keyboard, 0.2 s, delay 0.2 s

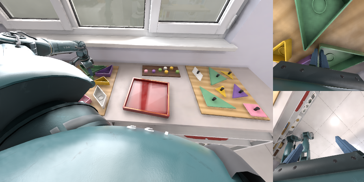R 461 215 -126, 0 100 0, 77 0 -64, 110. L -342 487 578, 0 100 0, -65 0 76, 7. Base. Head 40 50. Camera 525, 0 77 64, 100 0 0

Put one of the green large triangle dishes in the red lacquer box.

L> d1 r3 x7
